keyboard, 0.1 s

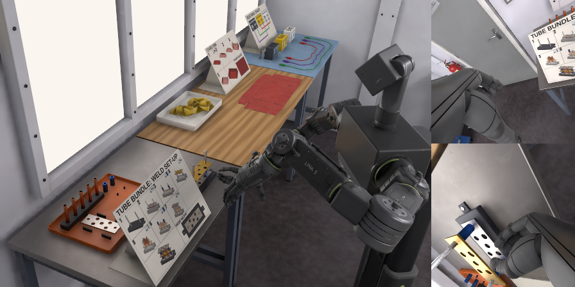R 68 1154 1600, -98 -7 17, -7 100 6, 14, tips 13 26 104, 20 53 105, 5 52 105, -8 34 55, -18 33 51. L 110 773 958, 0 100 0, 99 0 12, 81, tips 13 10 103, 18 -89 104, 3 -90 105, -11 -90 102, -24 -88 86. Base. Camera 2071, 2 53 85, 100 -4 0

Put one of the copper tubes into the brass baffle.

R> d9 r4 w2 k1 e1 l2 thumb 0 -1 0 index 0 1 0 middle 0 2 0
